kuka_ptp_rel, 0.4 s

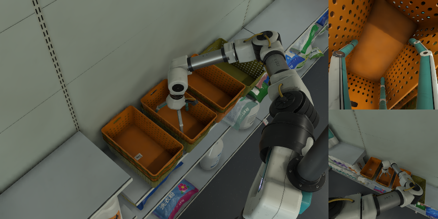R joints 46 69 -73 91 -107 66 133, 429 -395 76, 0 0 -100, 33 94 0, 174, tips 0 -92 201, 83 45 201, -82 45 200. Torso joints 546. Base. Camera 162 447 1443, 20 -53 -82, -92 -39 2

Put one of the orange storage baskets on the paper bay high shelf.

PTP_REL {A1 4.11, A2 4.91, A3 3.50, A4 7.46, A5 3.03, A6 7.54, A7 1.46}
GRIP(174.9)
SET_thumb({thumb_x 0.0, thumb_y -3.4, thumb_z -1.7})
SET_index({index_x 1.0, index_y 3.4, index_z -1.3})
SET_middle({middle_x -1.1, middle_y 2.6, middle_z -0.7})
